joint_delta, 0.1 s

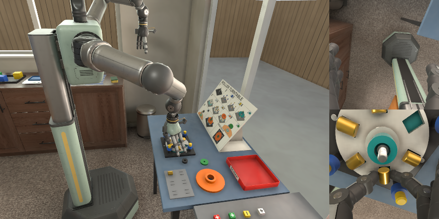R joints 86 60 -118 112 -62 -13 -151, 415 -326 42, 0 0 -100, 34 -94 0, 13, tips 0 -16 144, 23 86 142, 0 15 146, -23 82 144. L joints 152 47 -129 123 -79 38 -115, 420 269 415, 0 0 -100, 0 -100 0, 126, tips 0 76 145, 23 -74 147, 0 -74 147, -23 -74 147. Torso joints 802. Base. Camera 91 -1064 696, 31 82 -48, 94 -34 4

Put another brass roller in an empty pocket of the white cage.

R499500500500501499500499t500499500i500501499m500500500r500500500 B500500500
